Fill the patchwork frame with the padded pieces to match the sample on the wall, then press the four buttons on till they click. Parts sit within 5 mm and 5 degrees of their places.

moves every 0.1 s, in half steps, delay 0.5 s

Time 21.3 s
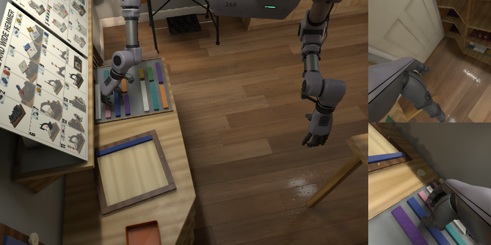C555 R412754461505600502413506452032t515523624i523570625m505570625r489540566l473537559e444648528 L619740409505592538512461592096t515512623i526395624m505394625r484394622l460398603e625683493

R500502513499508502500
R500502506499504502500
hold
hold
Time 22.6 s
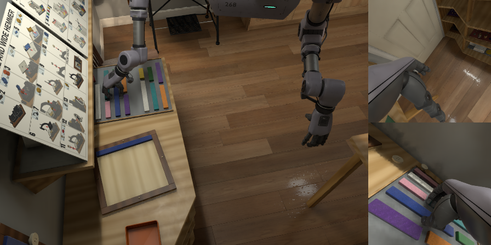C555 R410760473500600500402500479032t515523624i523570626m505570625r489540566l473537559e453653531 L619740409505592538512462592096t515512623i526395624m505394625r484394622l460398603e625683493

Rt500505500i499494500m500496501
Rm500496500
Rt500504500i499494500m500495500
Rt500504500i499494500m500495500
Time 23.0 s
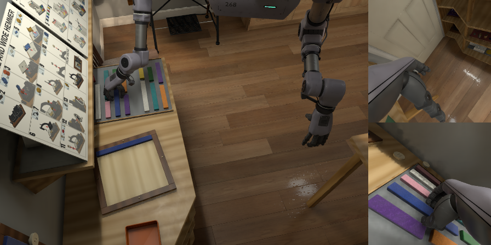C555 R410763473500600500402500478031t515523624i523570625m505569625r489540566l473537559e455655531 L619740409505592538512462592096t515512623i526395624m505394625r484394622l460398603e625683493

Rt500501500i500498500m500499500
Rt501505499i500498499m500499499r500500499l500500499
Rt501506499r500500497l500500498
R500488500t501507499i500495499m500497499l500500497
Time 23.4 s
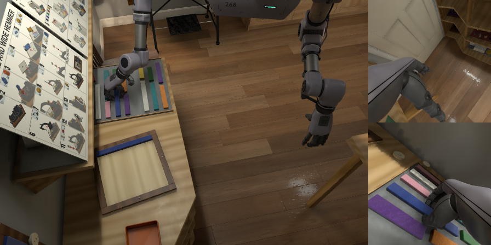C555 R410763473500600500402500478023t515527624i522565626m505565625r489540566l473537559e455655531 L619740409505592538512462592096t515512623i526395624m505394625r484394622l460398603e625683493

R501464498r500500497
R510452478501500498500r500500497l500500498
R530456447504498495500
R545468421505496493500
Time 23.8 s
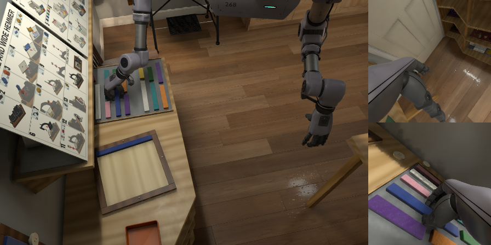C555 R410763473500600500402500478021t515527625i522564626m505564625r489540566l473537559e455655531 L619740409505592538512462592096t515512623i526395624m505394625r484394622l460398603e625683493

R551486412505496491500r500501499l500501499
R551498410505496491500
R551500410503496491500
R552500408503496491500
